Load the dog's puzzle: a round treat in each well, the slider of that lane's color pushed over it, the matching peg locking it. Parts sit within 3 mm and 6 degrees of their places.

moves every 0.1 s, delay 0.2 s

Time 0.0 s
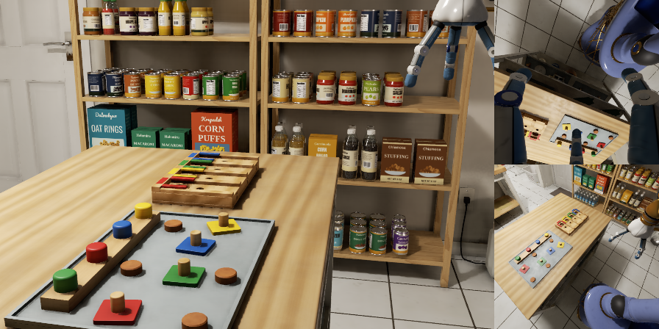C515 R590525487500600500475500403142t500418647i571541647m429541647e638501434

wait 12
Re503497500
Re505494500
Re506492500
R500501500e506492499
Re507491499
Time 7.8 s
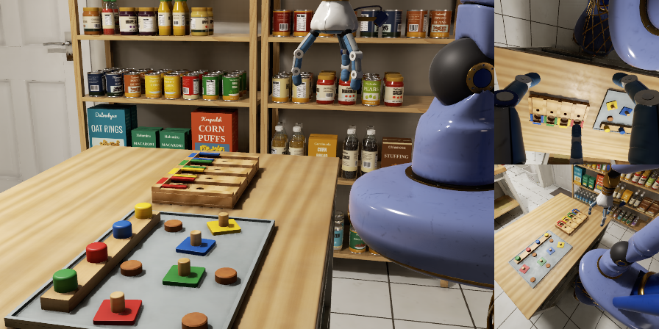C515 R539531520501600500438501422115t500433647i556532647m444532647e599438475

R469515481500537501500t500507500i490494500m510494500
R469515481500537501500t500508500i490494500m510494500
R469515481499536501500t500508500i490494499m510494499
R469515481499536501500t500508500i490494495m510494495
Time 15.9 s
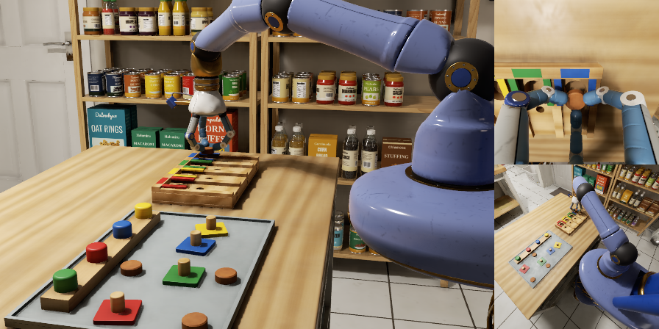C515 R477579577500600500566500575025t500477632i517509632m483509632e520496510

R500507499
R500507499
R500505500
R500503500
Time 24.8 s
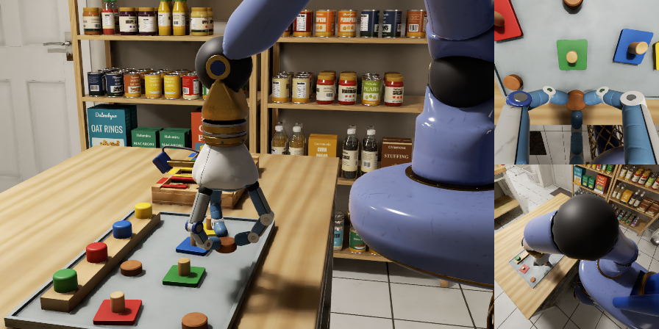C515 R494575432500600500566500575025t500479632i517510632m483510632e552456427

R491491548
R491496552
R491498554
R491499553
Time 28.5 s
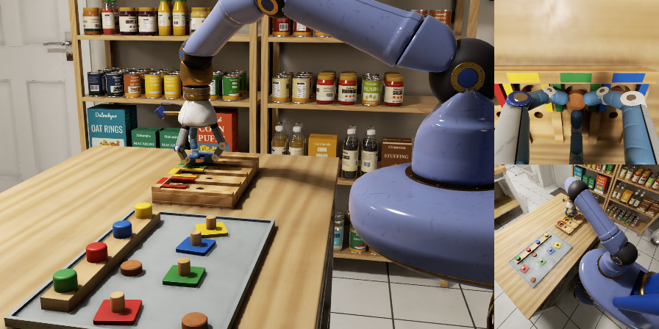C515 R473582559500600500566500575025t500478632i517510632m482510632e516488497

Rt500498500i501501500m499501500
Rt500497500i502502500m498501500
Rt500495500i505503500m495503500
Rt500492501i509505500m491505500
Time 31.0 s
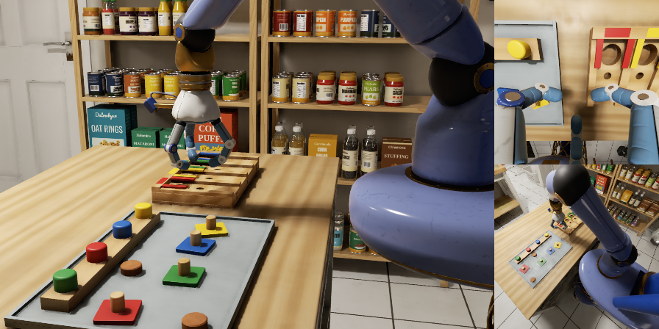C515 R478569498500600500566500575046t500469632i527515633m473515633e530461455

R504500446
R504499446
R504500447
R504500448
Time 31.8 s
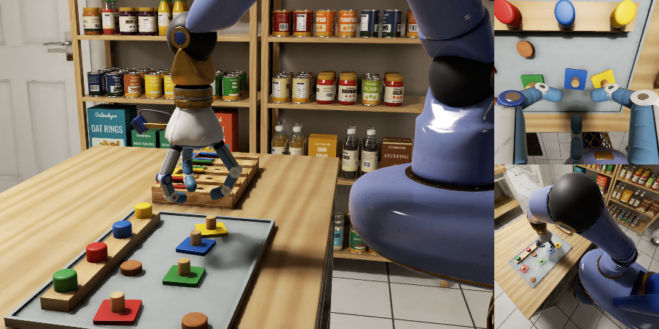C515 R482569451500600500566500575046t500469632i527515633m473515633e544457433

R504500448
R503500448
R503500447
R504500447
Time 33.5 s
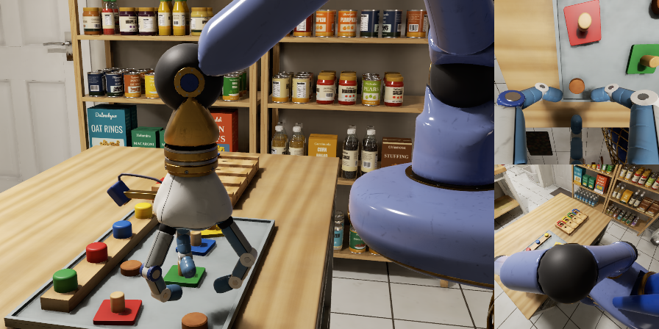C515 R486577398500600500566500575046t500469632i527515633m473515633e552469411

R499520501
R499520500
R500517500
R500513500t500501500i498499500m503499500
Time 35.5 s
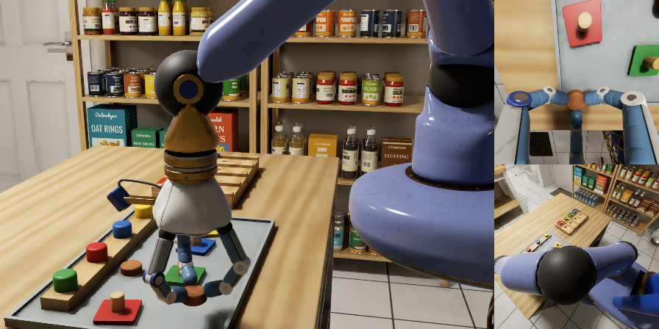C515 R486577398500600500566500575025t500479632i517510632m483510632e552470411

hold
R500500500
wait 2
R499493509
R498487519
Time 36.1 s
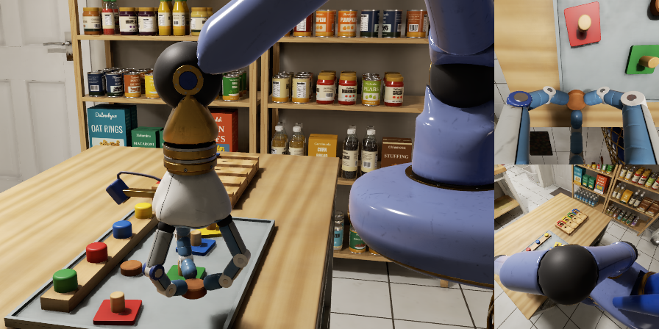C515 R486577398500600500566500575025t500479632i518510632m483510632e552469411

R497485532
R496487542
R494492549
R494496552
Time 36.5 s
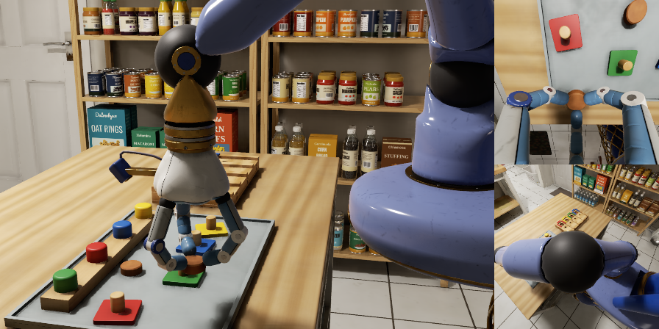C515 R485571411500600500566500575025t500479632i518510632m483510632e552464417

R494499554
R494500555
R494500555
R494499554
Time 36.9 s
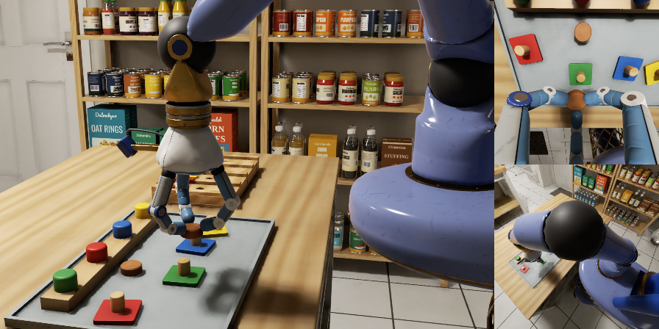C515 R482570434500600499566500575025t500479632i518510632m483510632e546460427

R494499554
R494499554
R494499554e485502520
R494499554e484504520
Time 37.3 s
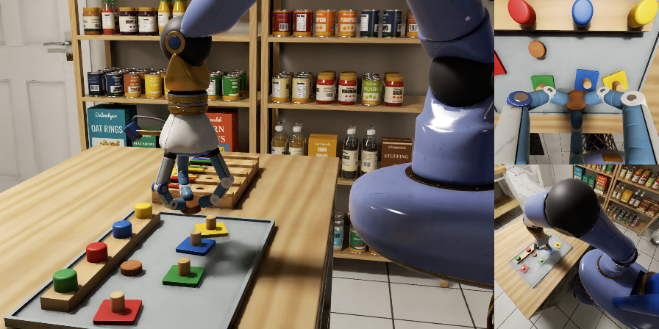C515 R479570457500600499566500575025t500479632i518510632m483510632e540459437

R494500554
R495501554
R494500554
R493499554
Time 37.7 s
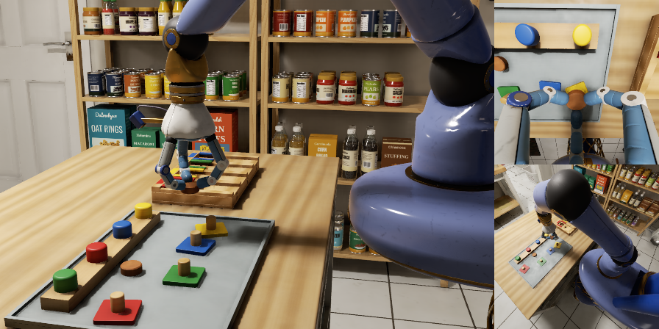C515 R477570480501600499566500575025t500479632i518510632m483510632e533461447

R494499554
R494500554
R495500554
R495500554
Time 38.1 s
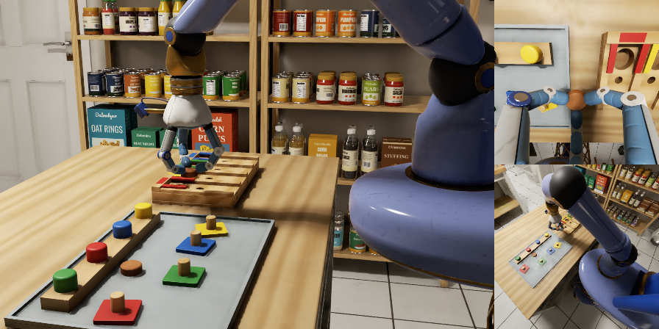C515 R474570504501600499566500575025t500479632i518510633m483510632e525465459

R495501554
R495502553
R495504546
R496507538i489493493
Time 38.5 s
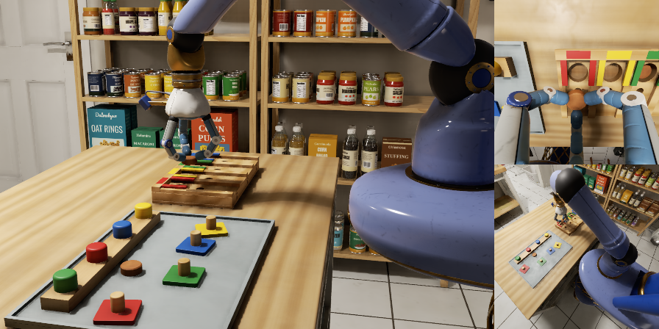C515 R471571527501600499566500575025t500479632i518510633m483510632e520471474

R497512528
R498516520
R499517511
R499515505
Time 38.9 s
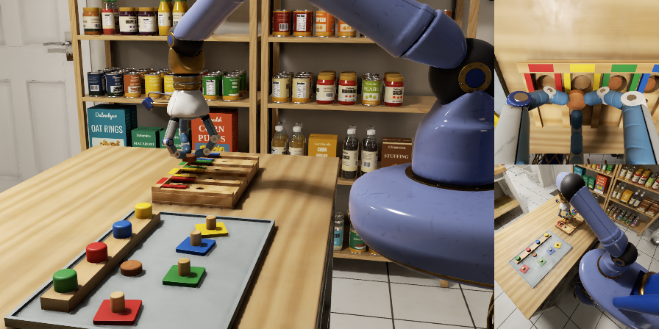C515 R470575540501600499566500575025t500479632i518510633m483510632e516479483

R500509501
R500504500
hold
hold
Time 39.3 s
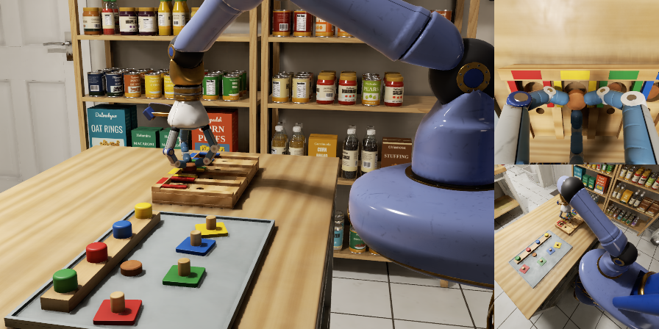C515 R470580541500600500566500575025t500479632i518510633m483510632e515481485

hold
R500502500
R500505499
R500505499
R500504499
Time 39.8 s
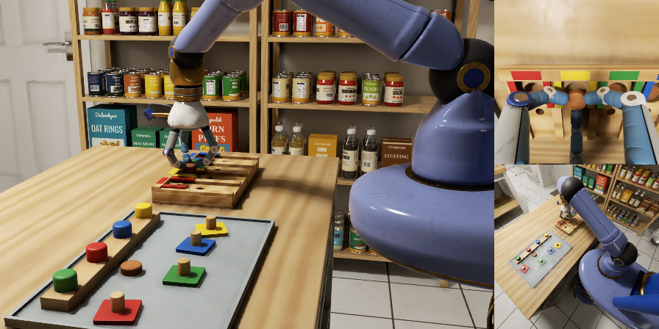C515 R470581541500600500566500575025t500479632i518510633m483510632e515482485

hold
R500501500t500506497i492494495m508496496
Rt500502499i497498498m503498499
Rt500499500i501500500m499500500
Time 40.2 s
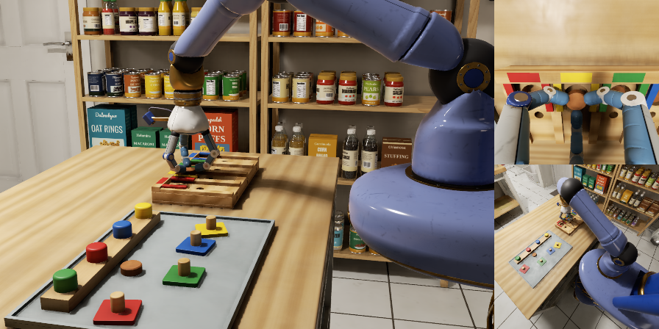C515 R470582541500600500566500575025t500479632i518510633m483510632e515482485

Rt500498500i501501500m499501500
Rt500497500i502501500m498501500
Rt500495500i505503500m495503500
Rt500492501i508505500m491505500
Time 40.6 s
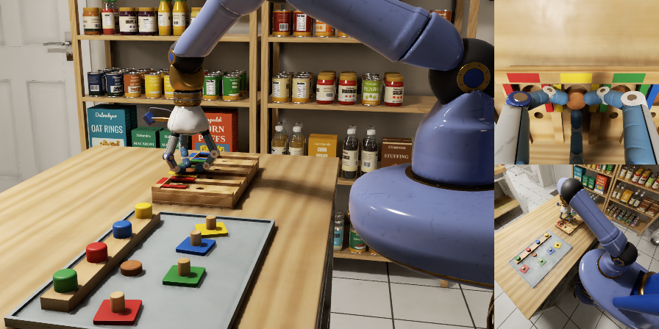C515 R470582541500600500566500575026t500478632i518511633m482510633e515482485

Ri507504500
Rt500496500
hold
hold
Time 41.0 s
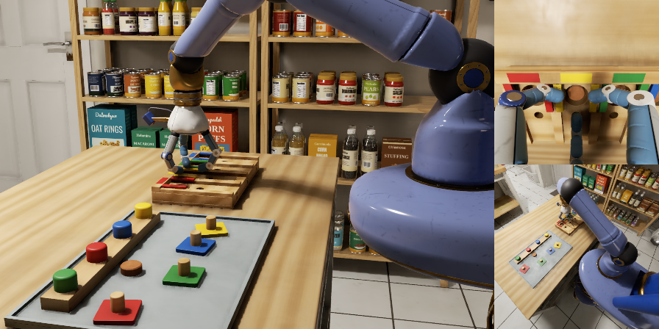C515 R470582541500600500566500575043t500470633i525515633m474515633e515482485

hold
R500489500
R500478498t500501500i498499500m502499500e504491493
R499472487t500500501i498499499m502499499
R497472474t500503499i494497498m505497498
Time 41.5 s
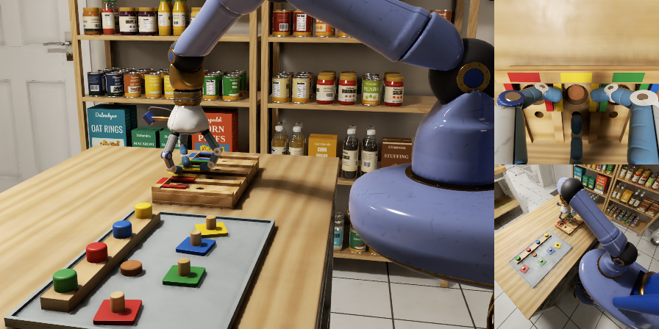C515 R469579541500600500566500575046t500469633i526515633m473515633e516480484

R495479461t500503500i499499500m501499500
R495489451t500503499i496497499m505497499
R494495447t500501500i502501501m499500501
R494498446m499501501
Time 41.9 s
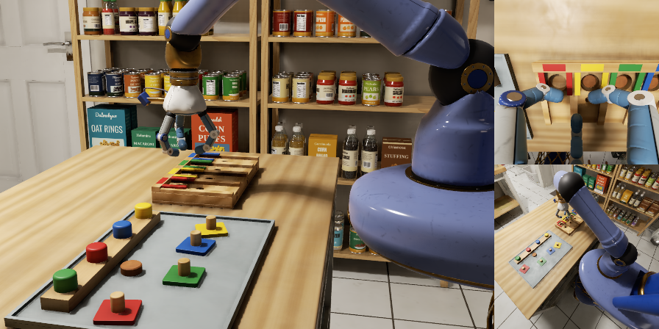C515 R468569528500600500566500575038t500472632i523513632m476514632e519472472

R494499446i502501501
R495500446
R495500446
R494501446e507498469
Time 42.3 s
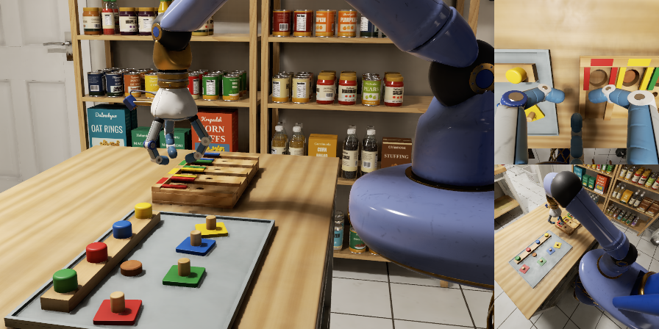C515 R466568505500600500566500575039t500472632i524514633m476514633e523468459

R494501446
R495500446
R495500446
R495500446
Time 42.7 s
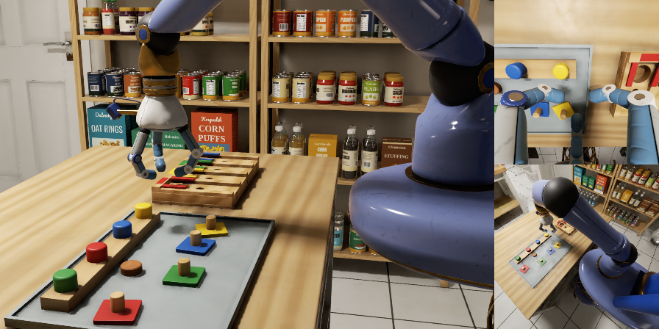C515 R463569481500600500566500575039t500472632i524514633m476514633e526467446

R494500446
R494501447
R495504451
R495507456
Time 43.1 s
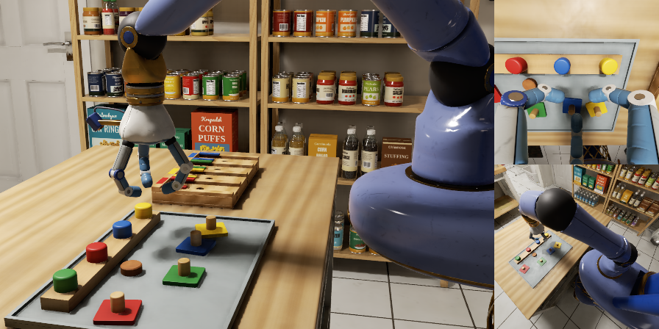C515 R461569458500600500566500575039t500472632i524514633m476514633e530469436

R496511465
R497514473
R498515480
R499513485
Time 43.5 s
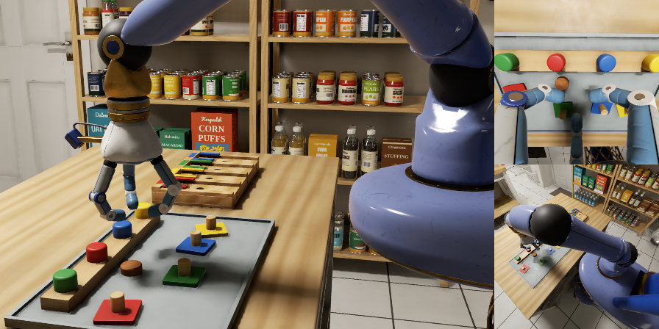C515 R459573441501600500566499575039t500472632i524514633m476514633e530473429

R499507492
hold
hold
hold
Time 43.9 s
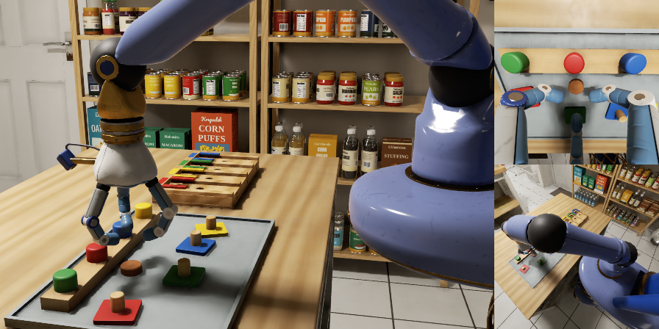C515 R459577435500600500566500575039t500472632i524514633m476514633e529476427

hold
R501489501500500502500t500495501i504503501m495502501
R500479501501500505500t500492506i509506508m491505508
R495476501502500506500t500485514i510506512m487508514
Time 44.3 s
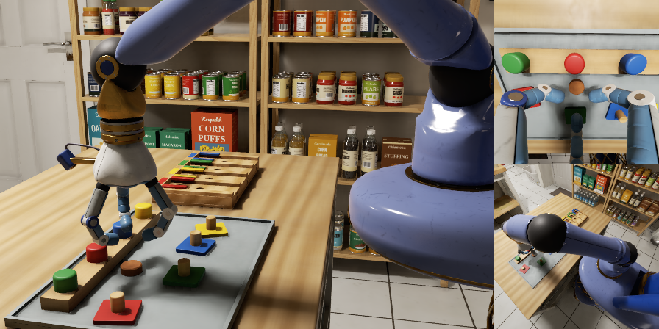C515 R459575435499600500566501575041t500471633i525514633m475514633e530474427

R489481502502500506500t500483512i515508511m486508511e508494497
R484489503501500506500t500481507i516509507m485509506e502500498
R482495504501500506500t500483502i517509503m485509502
R480498505501500505500t500483500i516509501m484509501
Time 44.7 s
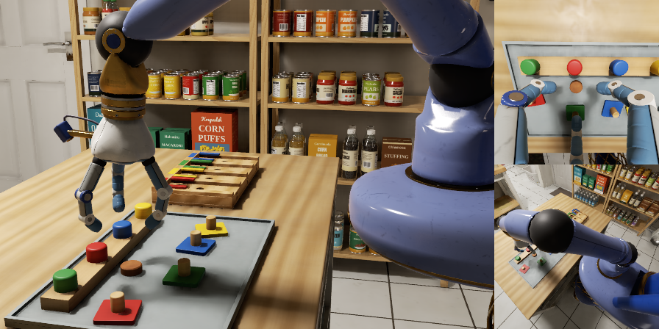C515 R455568436490599502566505575080t500452647i541524646m458524646e533471427

R479499505501500505500t500482500i516509500m484509500
R480501505501500505500t500483499i516509499m484509499
R481503504501500505500t500486500i514509499m486508499
R483509503501500505500
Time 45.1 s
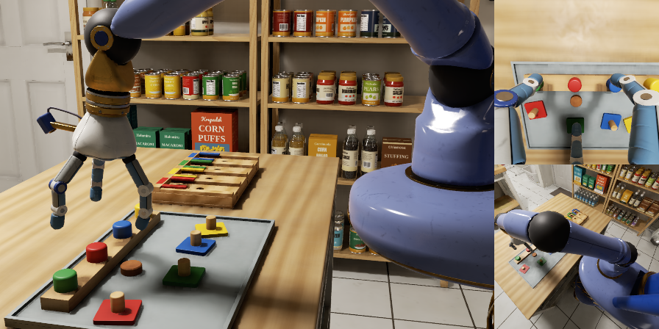C515 R446567438483598503565509575126t500429647i562535647m438536647e530474427

R487514503t500495500
R493518501t500496499
R498519501t500498499
R500519501t500499500
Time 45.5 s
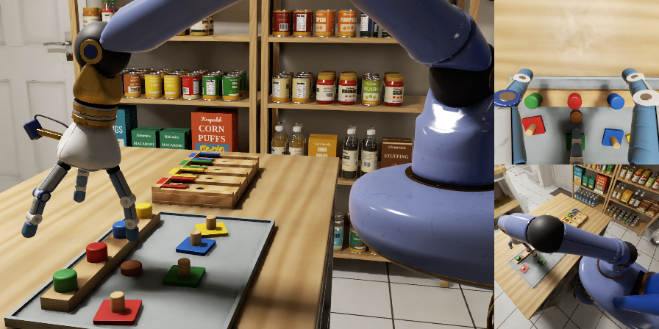C515 R440573439479598504565511575142t500419647i571541646m429541646e526479427

R500516500500500501500
R501511499
R502506500
R506502503
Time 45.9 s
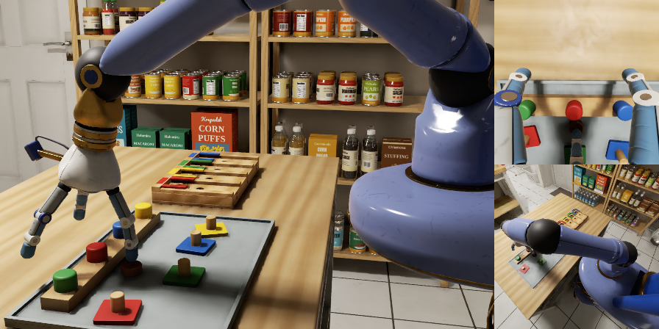C515 R440580439478598504565511575142t500418647i571541646m429541646e525482427

R510501505
R513500507m500501500
R514500508
R513501509
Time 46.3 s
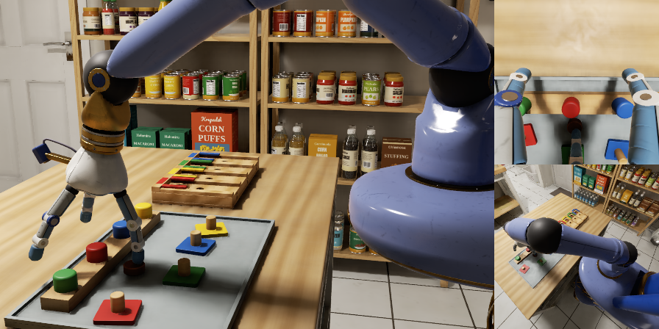C515 R444580441479598504565511575142t500418647i571541646m429540646e526479427

R511500507
R507500504
R503498501
R501492501
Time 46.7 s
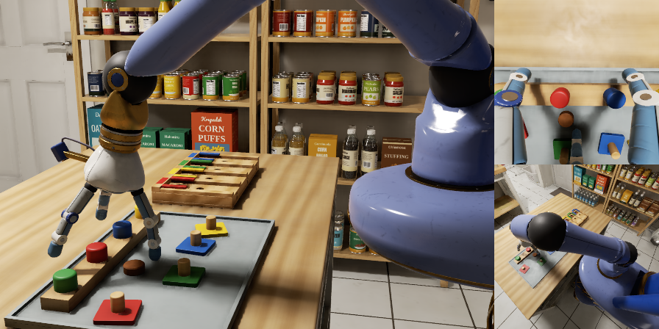C515 R448580444478597504565511575142t500418647i571541646m429541646e528476428

R501484500
R502476499
R504473499500499499500t500503500i497498500m503498500
R509479498500495497500t500509500i492495500m508495500
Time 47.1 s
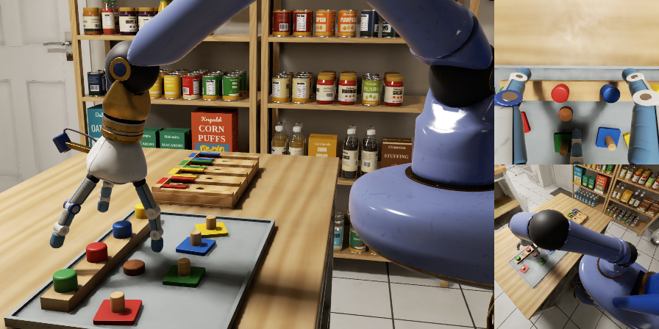C515 R449574444478597504565511575142t500418647i571541646m429541646e531472428

R513489498501491494500t500512500i489493500m511494500
R517498496501489492500t500510500i490494500m510494500
R520502496500489492500t500508500i490494500m510494500
R522503496500489492500t500506500i490494500m510494500
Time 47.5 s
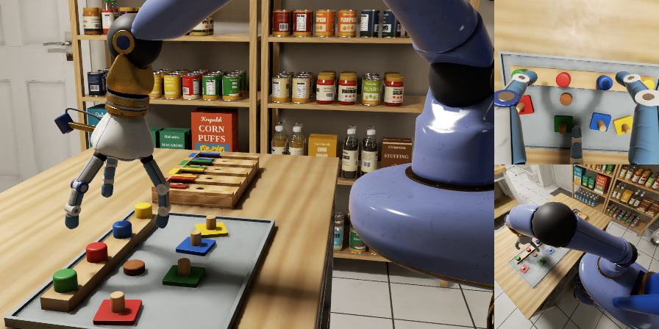C515 R454569443485599503556506582122t500430647i560534647m440535647e534468430

R521504496500489492500t500505500i490494500m510494500
R518505497499489492500t500506500i490494500m510494500
R516506498499490493500t500507500i490494500m510494500
R512509498499493495500t500508499i490494499m510494499
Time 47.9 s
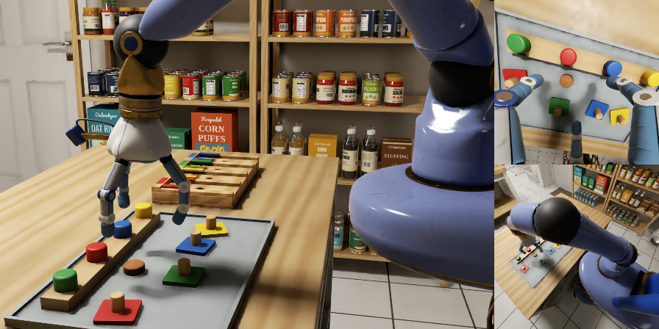C515 R463570441496600501542501591099t500437647i548528647m452528647e535466431

R509512498t500509500i490494495m510494495
R505514499500499499500t500509500i490494491m510494491
R502512500t500509500i489494488m511494488
R500507500t500510497i496498494m504498494
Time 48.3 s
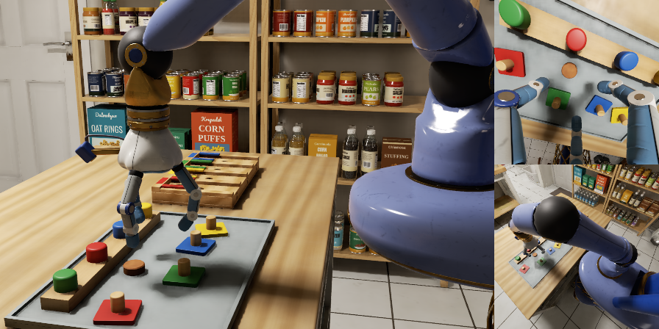C515 R467575441500600500536500593071t500448647i534520642m465520642e534467431

R500503500t500512492i496498495m504498495
Rt500512489
Rt500511492i499499499m501499499
Rt500506500i495497497m505497497
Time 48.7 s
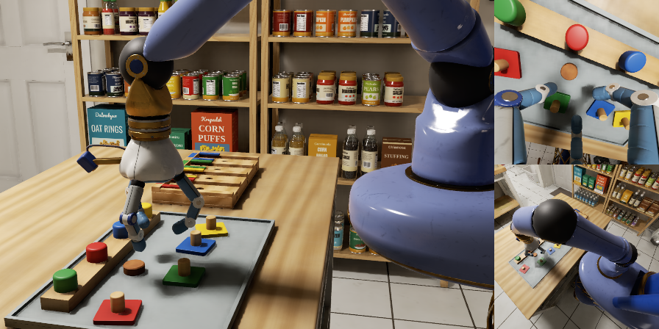C515 R467577440500600500536500593051t500463639i528516634m472516634e533468431

Rt500499500i499500499m501500499
Rt500500496
Rt500501497i498499499m502499499
Rt500499499i499499501m501499501
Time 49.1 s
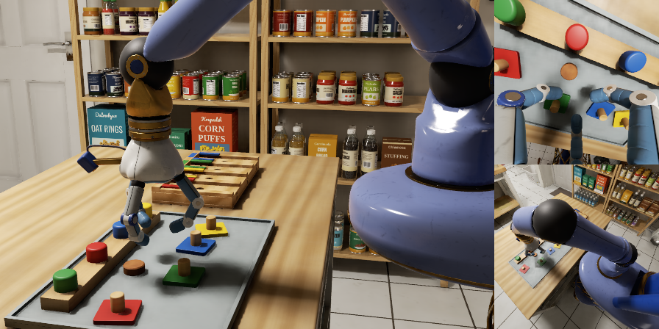C515 R467577440500600500536500593045t500467636i526515632m474515632e533468431

R497500498500503500500t500504499
R494501497500508500500t500502497i498498499m502498499e497507493
R491502495500512500500t500501498i499500500m501500500
R489503493500516500500t500502499
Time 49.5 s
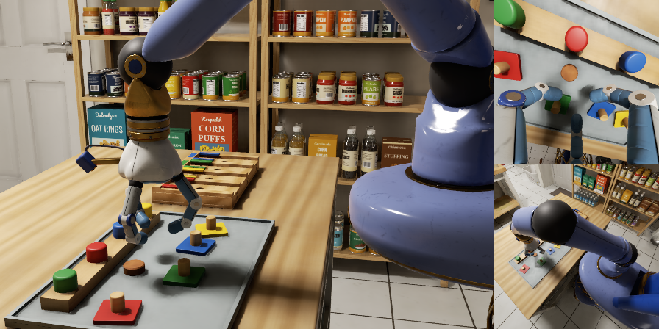C515 R466577440500600500541499591041t500470633i524514632m476514632e532470430

R490504493500517500500
R491505494500516500500i501500500
R492512495500511501500
R493519496499506501500
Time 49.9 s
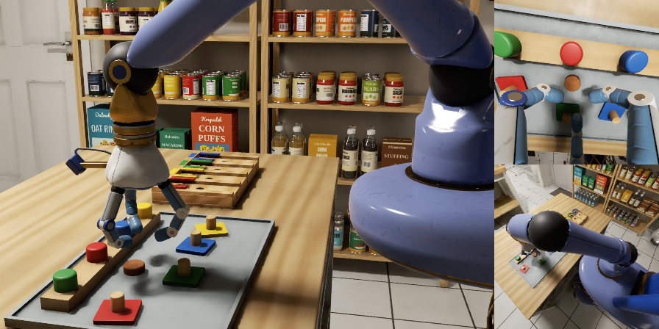C515 R462579437501600500562499579039t500472632i524514632m476514633e530475427

R496521498
R498518500t500502500i498499500m502498500
R500511500500500500500t500508500i493496500m507495500
R500504500t500511500i490494500m510494500
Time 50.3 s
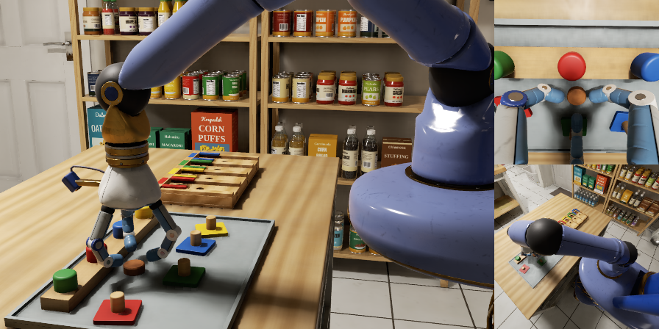C515 R460587436500600500566500575039t500473632i524514632m476514633e526480426

Rt500507500i493496500m507496500
Rt500500499i497499498m503498498
R501501500t500502497i494497495m506496495
Rt500504496i492495493m509495493
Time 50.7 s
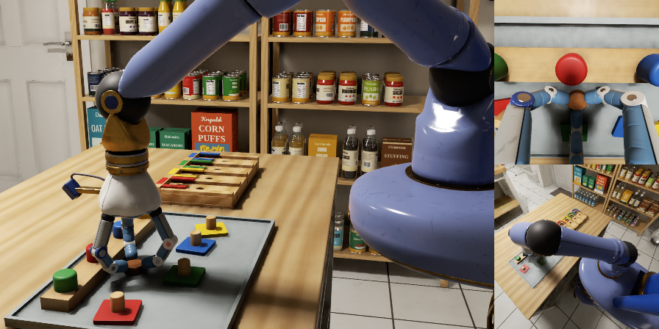C515 R460588436500600500566500575025t500480633i518510633m482510633e526481426

R500500500t500504498i494497496m507497496
R500499500
R500494501
R500488501
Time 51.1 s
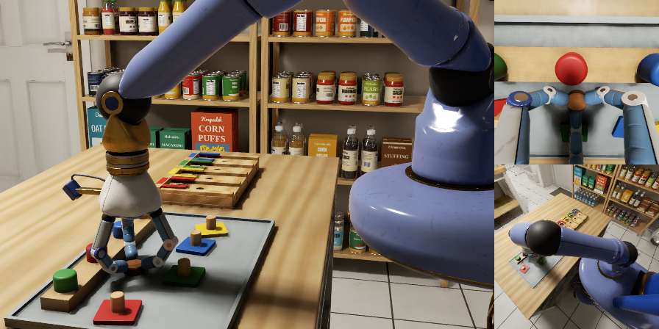C515 R460588436500600500566500575025t500479632i518510632m482509632e526481426

R500481500
R500476500
R500478500
R500483500
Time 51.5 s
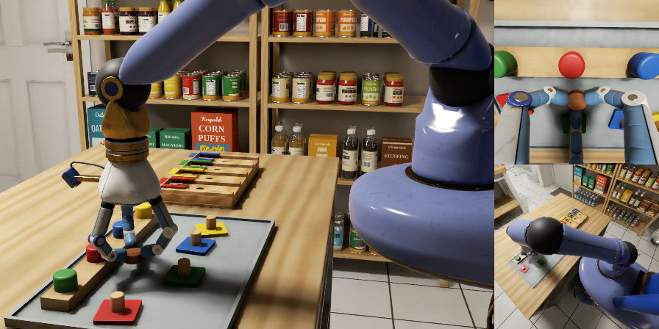C515 R460581436500600500566500575025t500479632i518510632m482509632e528477427

R500491500
R500496500
hold
hold
